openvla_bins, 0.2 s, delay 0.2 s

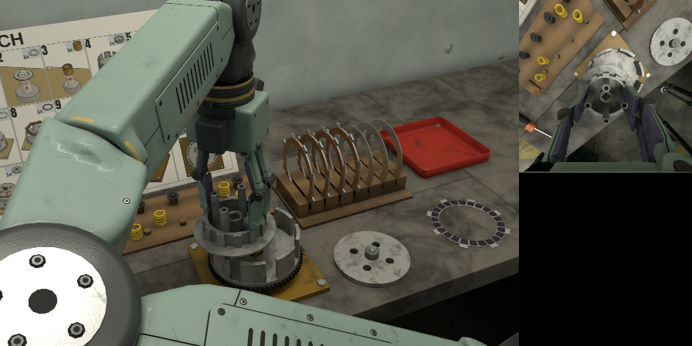R -34 36 661, 2 83 56, 92 20 -33, 60. Base. Camera 538, -3 -82 -57

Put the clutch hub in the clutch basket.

132 130 131 128 128 128 112 128 128 128
